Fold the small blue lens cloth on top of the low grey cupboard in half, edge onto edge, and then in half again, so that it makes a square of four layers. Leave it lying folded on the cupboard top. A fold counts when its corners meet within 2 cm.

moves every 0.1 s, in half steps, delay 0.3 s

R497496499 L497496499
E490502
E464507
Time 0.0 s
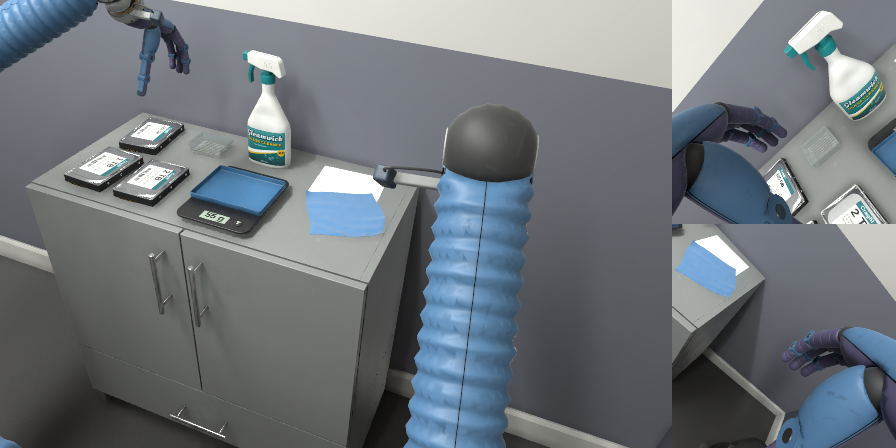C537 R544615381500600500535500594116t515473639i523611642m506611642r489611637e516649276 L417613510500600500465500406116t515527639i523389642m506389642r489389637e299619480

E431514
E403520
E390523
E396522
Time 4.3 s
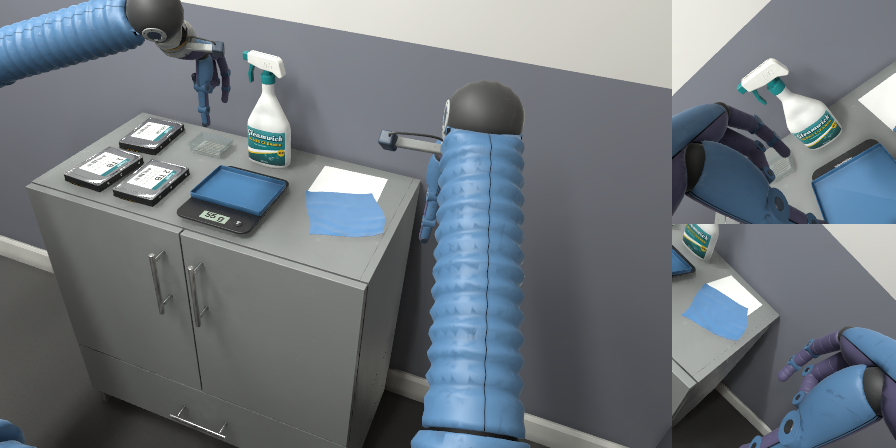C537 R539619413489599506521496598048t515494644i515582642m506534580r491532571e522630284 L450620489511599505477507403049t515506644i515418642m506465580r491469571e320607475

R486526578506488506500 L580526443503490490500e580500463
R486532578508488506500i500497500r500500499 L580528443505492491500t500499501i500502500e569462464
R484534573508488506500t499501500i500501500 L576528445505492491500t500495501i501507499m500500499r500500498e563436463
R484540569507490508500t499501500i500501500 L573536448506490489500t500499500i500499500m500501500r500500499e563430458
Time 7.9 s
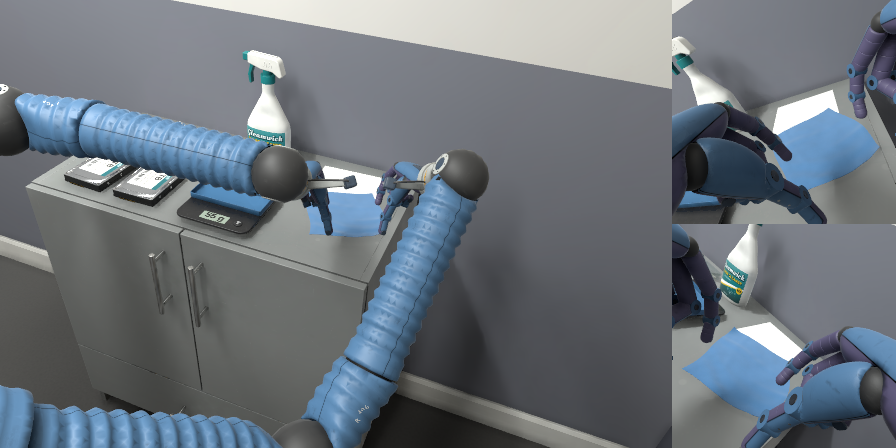C537 R529655460464592516492479598037t515504643i515578642m506534580r491532570e495684351 L502655458533592521508520402037t515496644i515422642m506466580r491469570e365609450

hold
L496496498
hold
R497500510496500500500 L496502512498500499500
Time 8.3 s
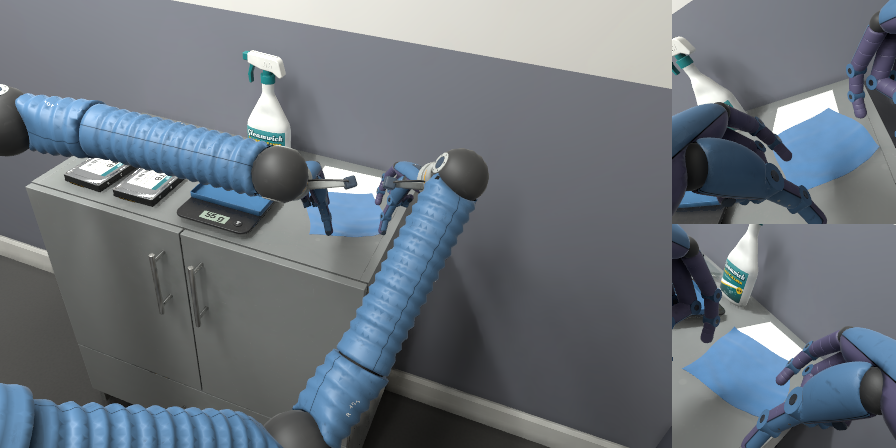C537 R529655460464592516492480598037t515504643i515578642m506534580r491532570e493684353 L503655458533592521508520402037t515496644i515422642m506466580r491469570e365609450

R493512530489500499500 L495512531492500498500
R491522547485500499500 L491524547485500499500e492526507
R491530552485500499500 L491532552483500498500e489528508
R494534546486500497500 L492534550485500499500
R493542539486500497500 L492540541485500499500
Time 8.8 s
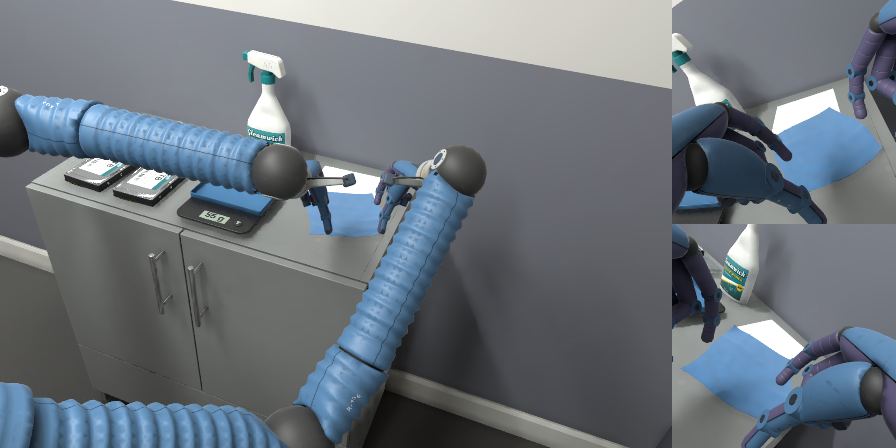C537 R528657464465593511491485599037t515504643i515578642m506534580r491532570e493681357 L502657462533593518509516402037t515496644i515422642m506466580r491469570e363612452

R495540531485502499500 L495542531485500499500
R495538522485502499500 L495540522486500497500
R496532512484500496500 L495532513486502497500
R496520507484500496500 L495520509483502498500
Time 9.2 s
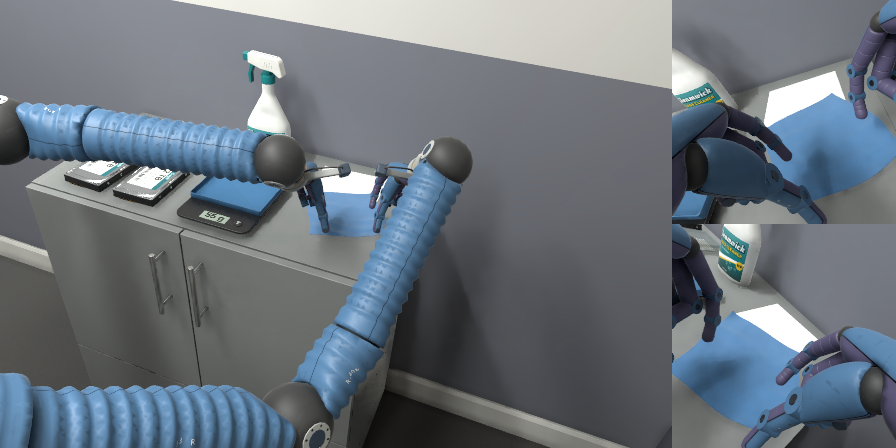C537 R527666473465594500491497600037t515504643i515578642m506534580r491532570e492678363 L501666471534594506509503400037t515496644i515422642m506466580r491469570e360619454

R496508503489500499500 L496510503488500498500
R498506499494500499500
hold
L499508497497500501500i498500501
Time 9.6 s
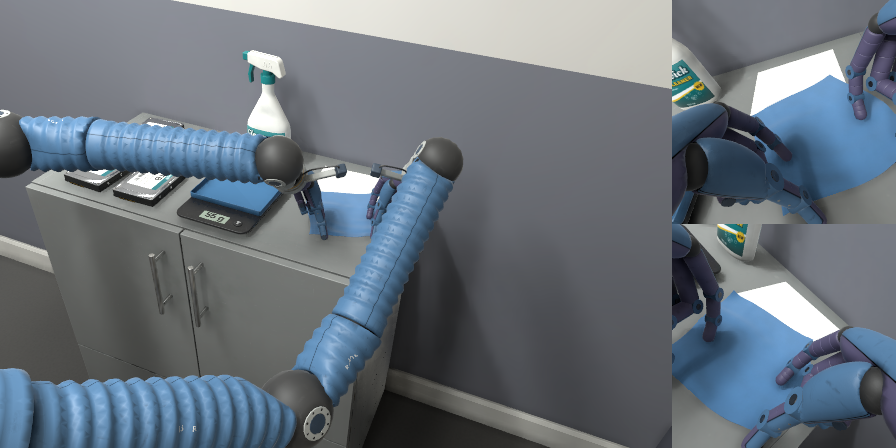C537 R527672476467594489492508599037t515504643i515577642m506534580r491532570e492675366 L501672474535593495508492401037t515496644i516423641m506466580r491469570e358624454

Ri499501501
R495504493497502501500 L497504494497502501500
R491500482497506501500 L493502487497504501500i498499502e503502499
R488500471497508501500i499501501 L490500481497508501500e498502504
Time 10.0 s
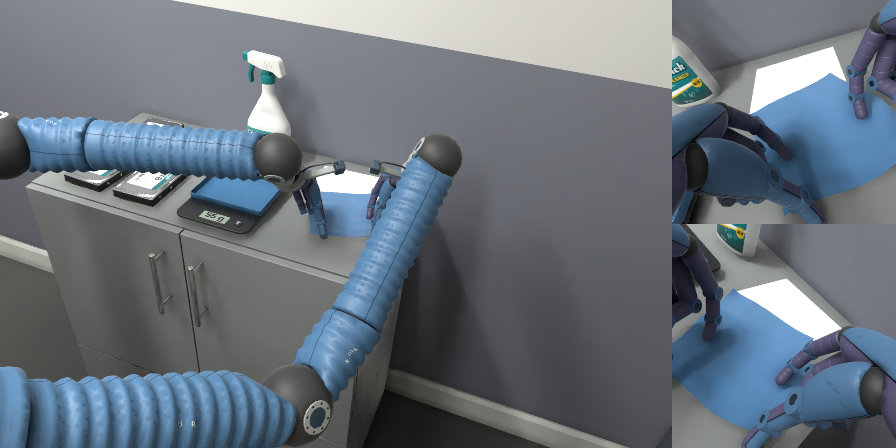C537 R527672476467594489492509599037t515504643i516577641m506534580r491532570e492675366 L500672474536593495508492401037t515496644i516423641m506466580r491469570e359624454

R485502465497510501500 L487502473497510501500i497501501e493508505
R483502459497512501500i499497501 L486504470496510500500i497504500
R482502457497512501500 L486504467496512500500i498505500
R482502452496514500500i500496500 L484504467497514501500i499506500
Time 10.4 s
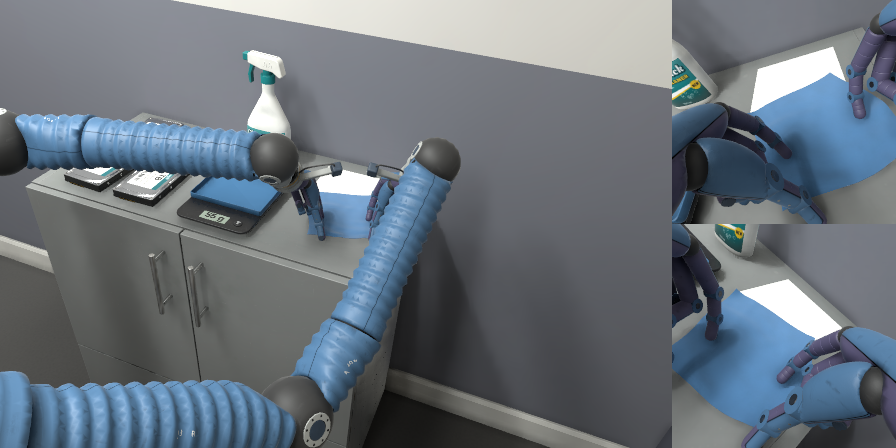C537 R526672471466594491497509600039t515504643i515581642m506534580r491532570e493679361 L499672471535593494502492400039t515496644i515418643m506466580r491469570e356623456

R480502449496516500500i500495500 L485504465496516503500
R479502446497516501500 L484504462496518503500i499505500
R479502446497516501500e489536456 L483504459497518501500i500505500e486510509
R480502444497516501500i500497500e488534458 L483504459496518500500e486508509
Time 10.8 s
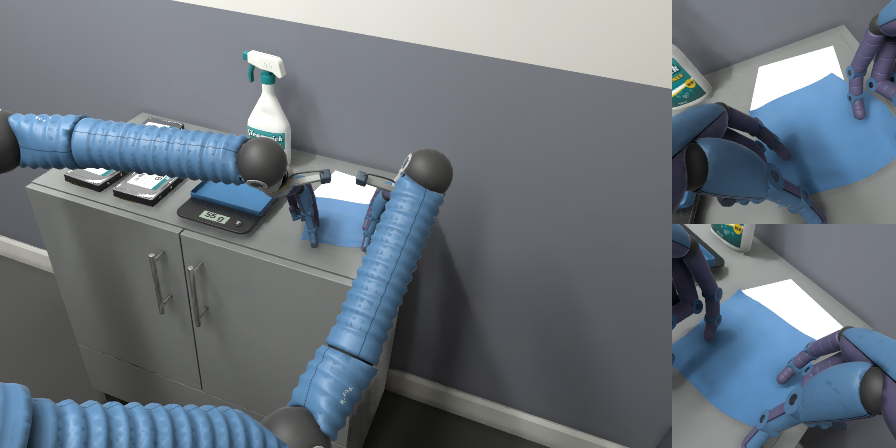C537 R522672462466594494508509599038t515504643i515579642m506534580r491532570e492686352 L496672465534594490492492401038t515496644i514421643m506466580r491469570e352624459

R478502443497518501500 L482504461496518500500i500504499
R478502443497518501500 L482504461497518501500
R477500445497516501500i500499500e497522446 L482504461497518501500
R479500446496516503500e511508431 L482502461497516501500i500501500
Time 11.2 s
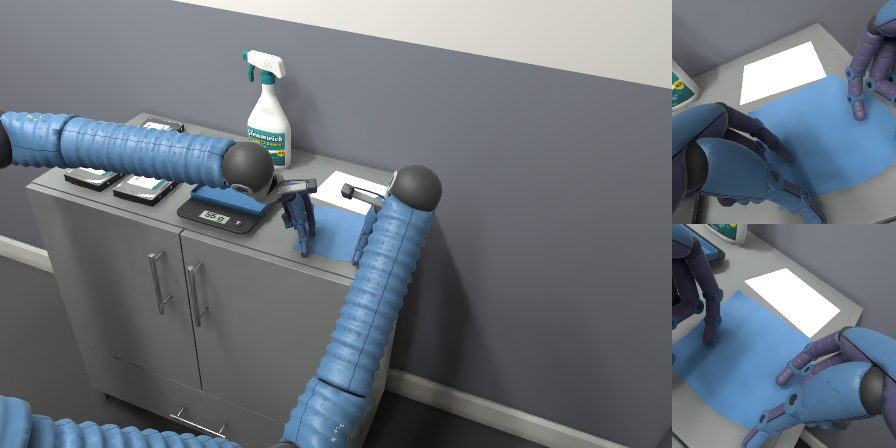C537 R519672451465594499521509597037t515504643i515577642m506534580r491532570e491694341 L493672457532593485479492403036t515496644i514423642m506466580r491469570e348625462

R480500449496516503500e512504430 L483502464497516501500
R480504456505512498500e494518438 L486504467505514498500i500500501
R485508465520506492500 L486510470519506494500i500500501
R485512472528502490500i499500500 L486514470530502491500i500500501
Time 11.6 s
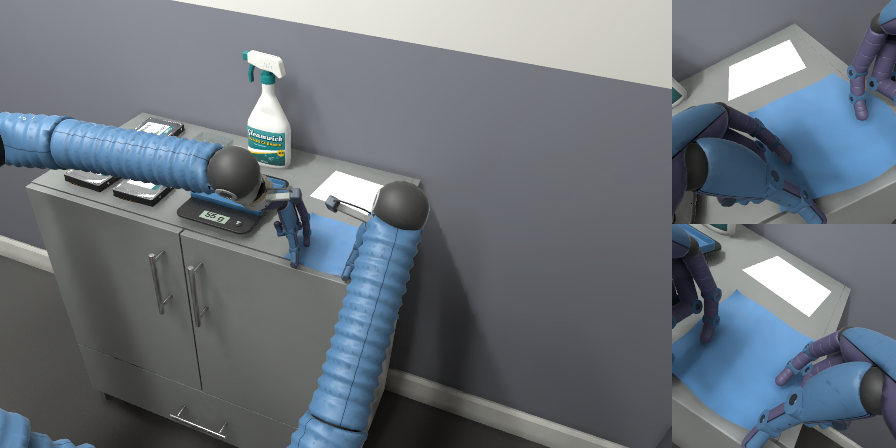C537 R515672440465594503533509594037t515504643i515577642m506534580r491532570e492697328 L490672449530593481468492406036t515496644i515424642m506466580r491469570e344626464

R486514475533500488500 L488516471533500488500i500501500e506502497
R488514476533498488500 L489518474532500487500e507512495
R489514478532498487500 L490518477532500487500e507536490
R490514481532500487500i500497499 L491516479533500488500i500505500e507556488
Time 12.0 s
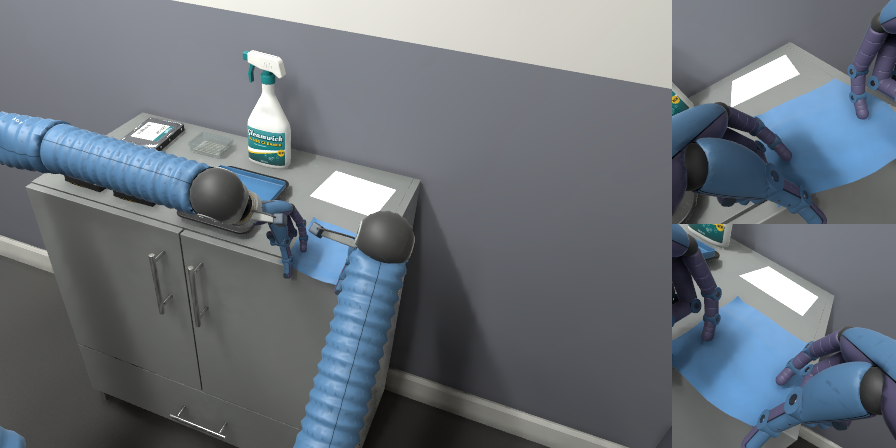C537 R513674435472593523535488593038t515504643i515579642m506534580r491532570e484706316 L488674445536593499465513407038t515496644i515420643m506466580r491469570e343625465

R491514482533500488500 L492516480533500488500e508564484
R492514485534500486500 L495516484532500487500i500505500e507566483
R493512487534500486500i501497500 L494516486533500486500e505566482
R494512490534500486500 L495516488534500486500i500505499e504566480
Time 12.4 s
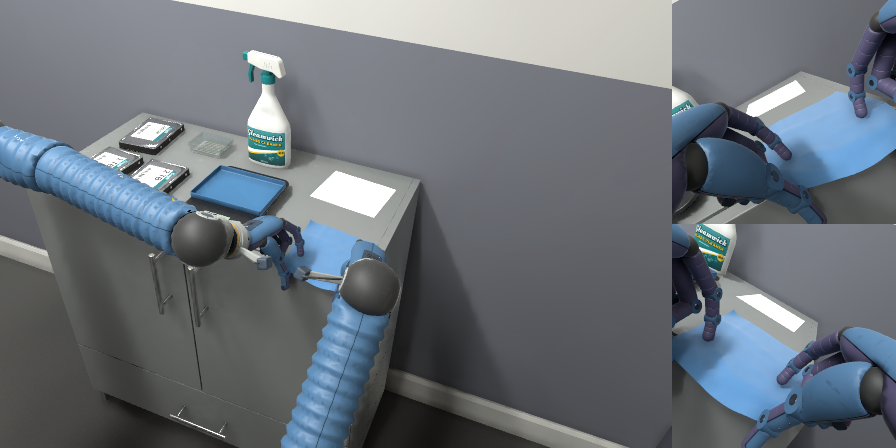C537 R512677432480587545532462587038t515504643i514579642m506534580r491532570e470718307 L487676442545587522467539414038t515496644i515420643m506466580r491469570e343633463

R497512494534500486500 L496516491534500486500i500505499e502564479
R497512496534500486500 L498514495534500486500i500505499e501562478
R497514496534500486500 L499514497534500486500e501562478
R498512499536500487500 L498514499534500486500e499562477
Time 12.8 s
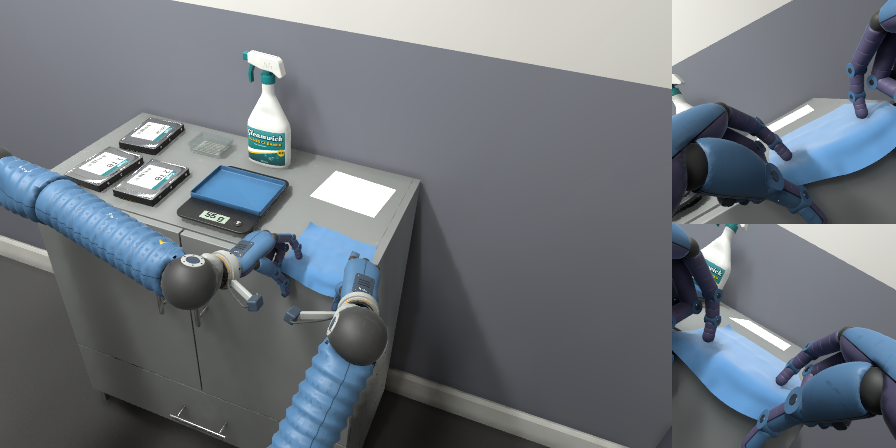C537 R512679431488574566527438574037t515504643i515577642m506534580r491532570e454728303 L487679441553574542472562427037t515496644i515422642m506466580r491469570e343646460

R499512502536500487500 L500516500534500486500e497560476
R501506503528502490500i500499501 L501508503526500489500e497550480
R503496504 L500496504513500493500e496536486
R503480504 L500482504504500497500e492530489
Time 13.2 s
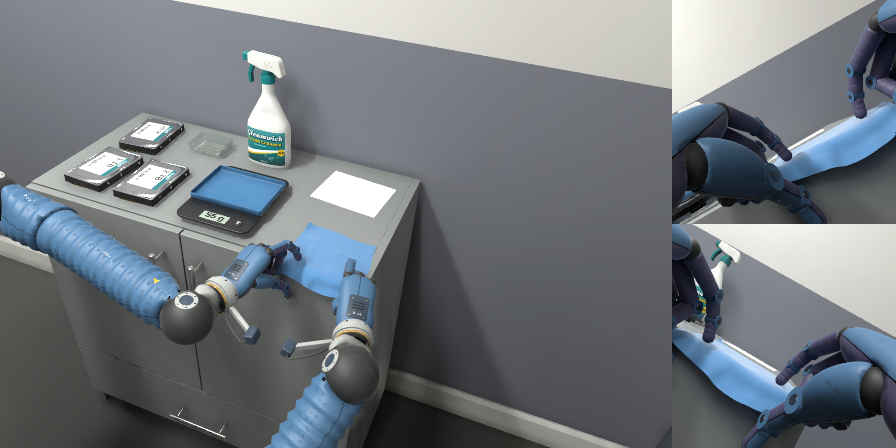C537 R512681432494556583520419556037t515504643i515577642m506534580r491532570e440734302 L487681442559555559479581445037t515496644i515422642m506466580r491469570e342658456

R501462503 L499466502e493530487
R499460502i500501499 L498462499i500498500e493532487
R497464501 L498464499i500497501e497526489
R498468499 L498468499e499514493
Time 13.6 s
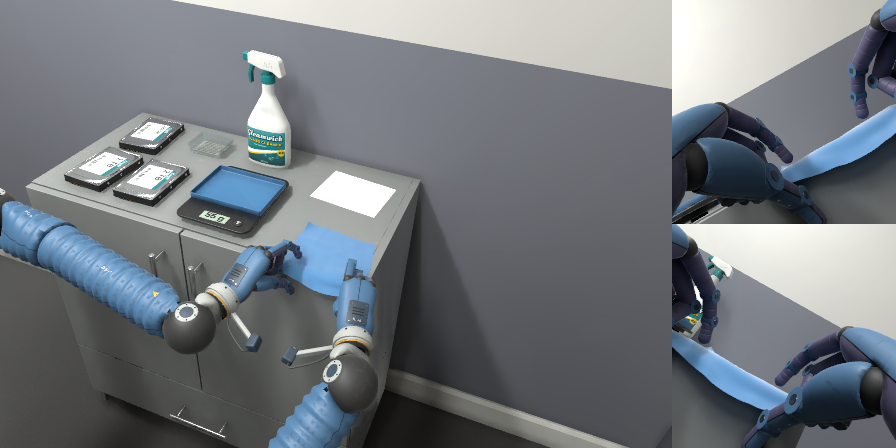C537 R513677434496551586519416551036t515504643i515576643m506534580r491532570e439734304 L488678443560551562481584450035t515496644i515426642m506466580r491469570e340665454

R498468499 L498468499i500498500
R496470498 L496470498
R496472498 L496472498
R496478498 L496478498
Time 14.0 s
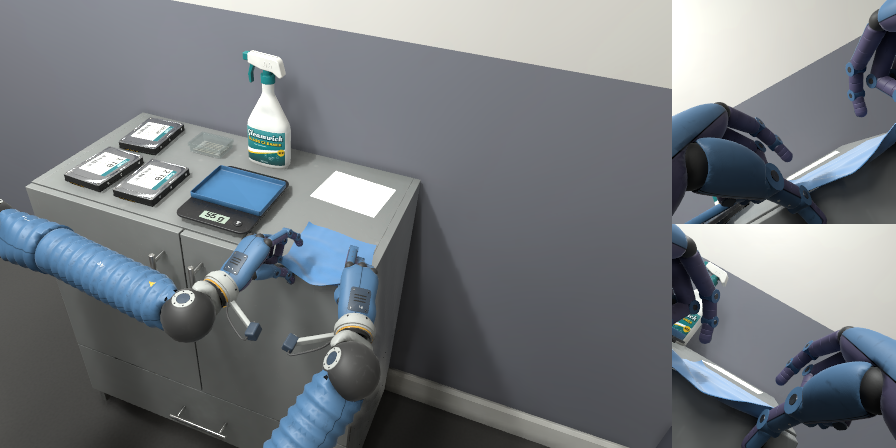C537 R513671434496551586519416551037t515504643i515577642m506534580r491532570e443733306 L488671443560551562481584450037t515496644i515423642m506466580r491469570e339668453

hold
hold
hold
hold
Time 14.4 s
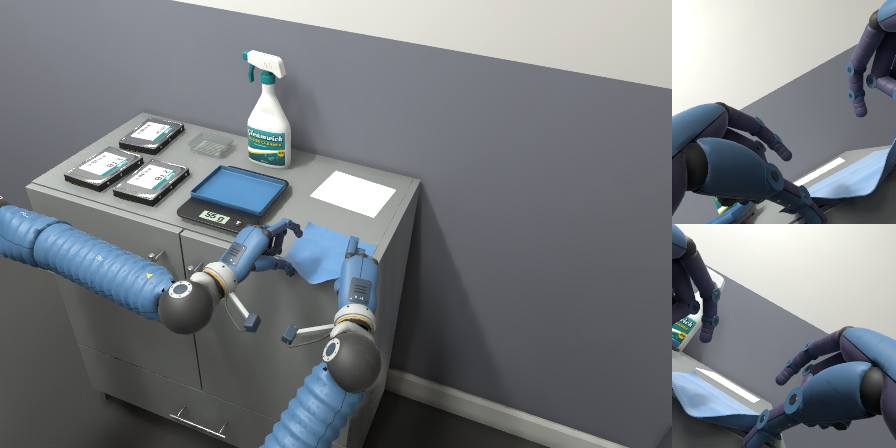C537 R513667434496551586519416551037t515504643i515577642m506534580r491532570e445732306 L487668443560551562481584450037t515496644i515422642m506466580r491469570e339667453

Rt500502500i500499500 Li500502500
Rt500505500i500496500 Lt499496500i500505500
hold
Rt499505500i499496500 Lt499496500i500505500
Rt499505500i500496500 Lt500495500i500505500
Rt499505500i500496500 Lt500495500i500505500
Rt499505500i500496500 Lt499495500i500505500
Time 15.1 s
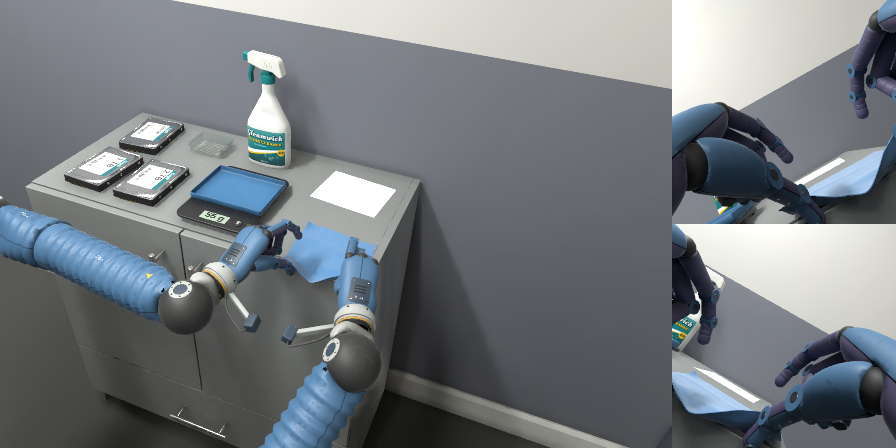C537 R513667434496551586519416551030t516509644i515574642m506535580r491532570e445732306 L487668443560550562481584450032t515493644i515427642m506465580r491469570e339667453

Rt499505500i500496500 Lt499495500i500505500
Rt499505500i500496500 Lt499495500i500505500
Rt499505500i500496500 Lt499495500i500505500
Rt499505500i500496500 Lt499495500i500505500
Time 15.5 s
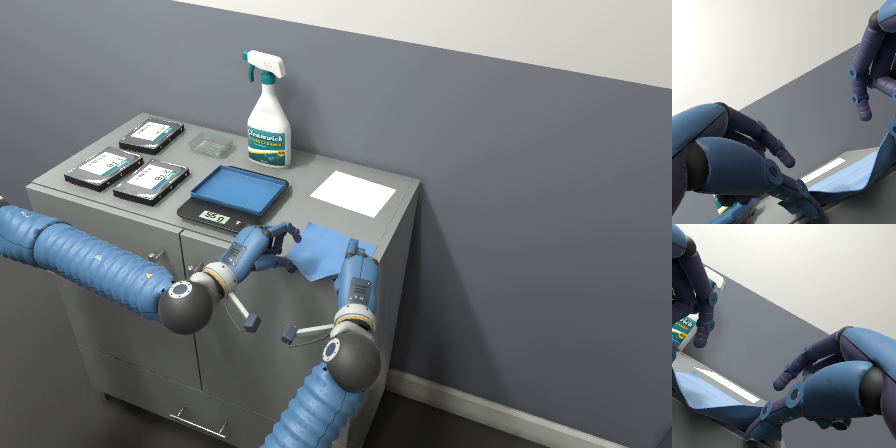C537 R513667434496551586519416551023t516514644i515568642m506535580r491532570e445732306 L487668443560550562481584450024t516488644i515433642m506465580r491469570e339667453

Rt499505500i500496500 Lt499495500i500505500
Rt499505500i500496500 Lt499495500i500505500
Rt499505500i500496500 Lt499495500i500505500
Rt499505500i500496500 Lt499495500i500505500
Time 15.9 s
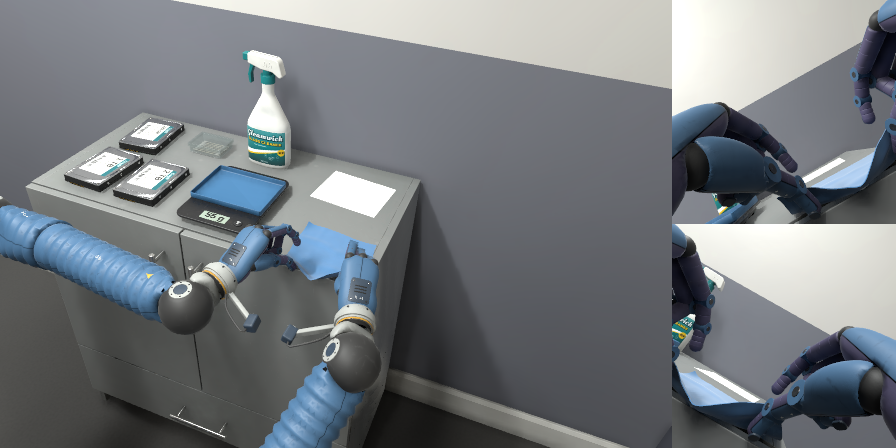C537 R513667434496551586519416551016t516518644i515563642m506535580r491532570e445732306 L487668443560550562481584450016t516483644i515439642m506465580r491469570e339667453

Rt499505500i500496500 Lt499495500i500505500m500501501
Ri500496500 Lt498495500i499506500
Rt499504500i500495500 Lt498495500i499506500
Rt498504499i499495500 Lt499495500i500506500
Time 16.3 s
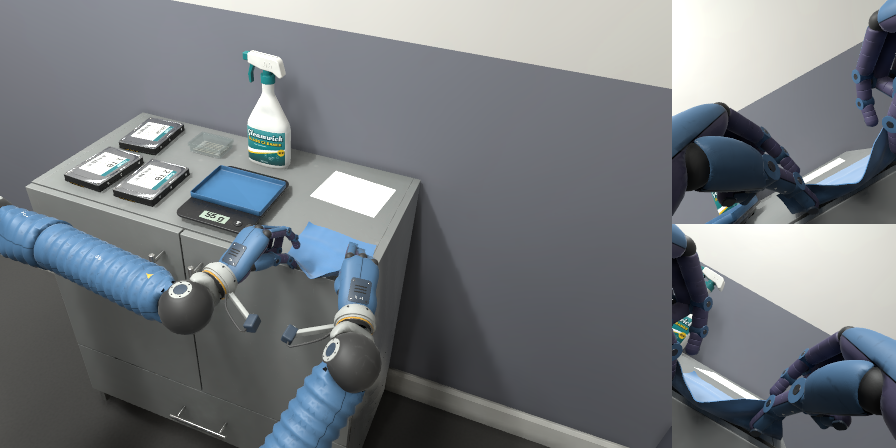C537 R513667434496551586519416551009t516522645i515559642m506535580r491532570e445732306 L487668443560550562481584450009t516479645i515445643m506465580r491469570e339667453

Ri499495500 Li500506500
Rt499505500i500495500 Lt499496499i501506499
Rt499505500i500494500 Lt499496499i501505499
Ri500494500 Lt499496500i500503500
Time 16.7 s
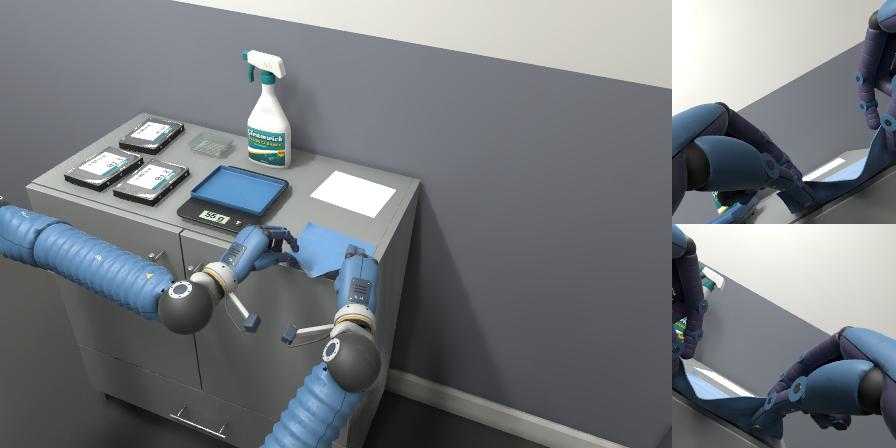C537 R513667434496551586519416551003t516526644i515554642m506535580r491532570e445732306 L487668443560551562481584450001t516475645i515453643m506465580r491469570e339667453

Ri500494500 Lt499495500
Rt499504499i501494499
hold
hold
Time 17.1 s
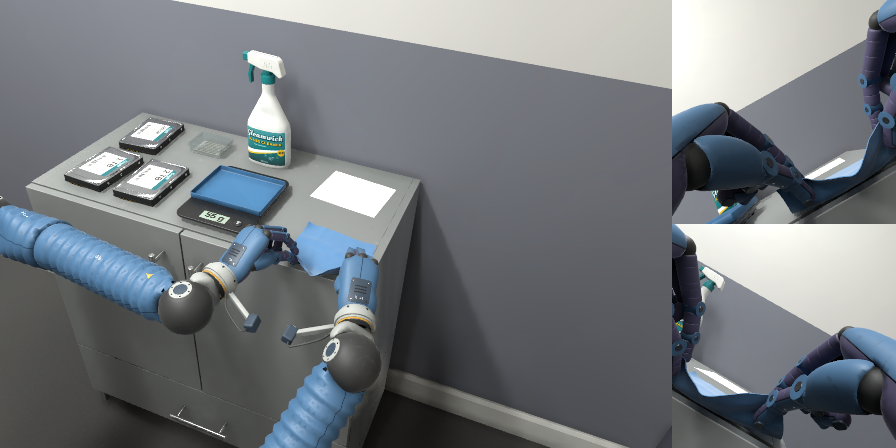C537 R513667434496551586519416551000t516529645i515546643m506535580r491532570e445732306 L487668443560550562481584450000t516473644i515456643m506465580r491469570e339667453

Rt499502500
Rt499507500i501492497m500499499r500500499
Rt499512499i502488494m500500496r500500496 Lt499500500i501503499
Rt499514499i502486493 Lt499495500i501508497m501501499r500500499
Rm501500496r500500496 Lt499490500i502512495m501500496r500500496
Rm501500496r500501496 Lt500486499i503514493
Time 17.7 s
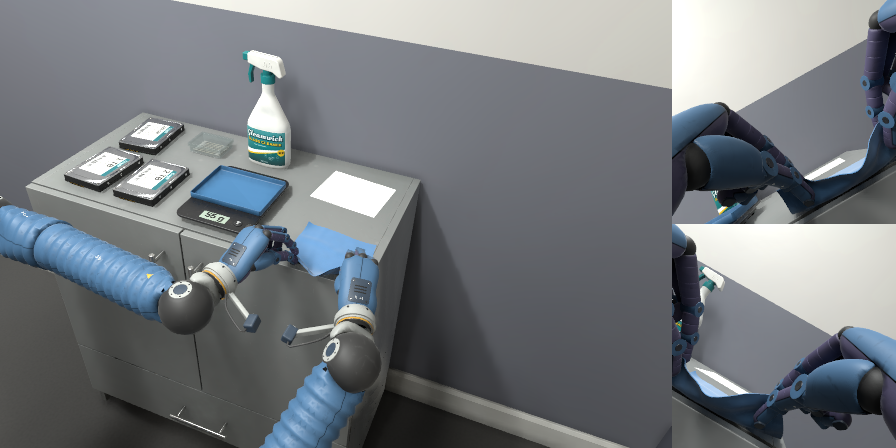C537 R513667434496551586519416551000t516529644i515544643m506536579r491532568e445732306 L487668443560550562481584450000t516473644i515457643m506465580r491469570e339667453

Lm500500496r500500496
Rm500500496r500501497 Lm500500496r500499496
Rr500501497 Lm500500496
Rr500501497 Lm500500496r500499497
